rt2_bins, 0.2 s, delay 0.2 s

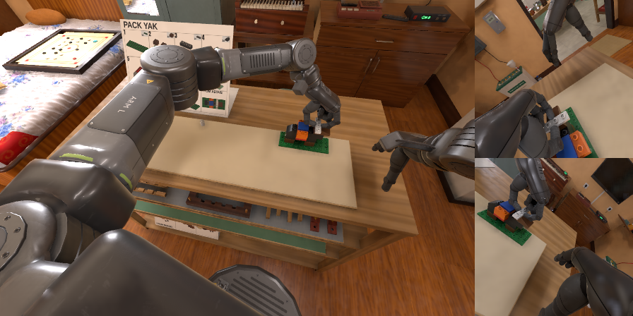R 501 -139 111, 0 0 -100, 97 24 0, 96, tips 15 -12 123, 21 106 124, 4 106 125, -13 107 122, -28 104 102. L 588 37 89, -8 -1 -100, -24 97 1, 4, tips 18 -33 106, 19 -60 107, 7 -45 63, -10 -43 56, -22 -41 51. Base. Head 28 50. Camera 97 35 533, 51 30 -81, 47 -88 -4

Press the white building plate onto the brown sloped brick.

0 128 128 128 128 128 128 0 128 128 128 128 128 128 128 128 128 128 128 128 128 128 128 128 128 129 128 128 128 231 128 130 128 128 126 128 128 128 128 128 128 128 128 128 128 128 128 128 128 128
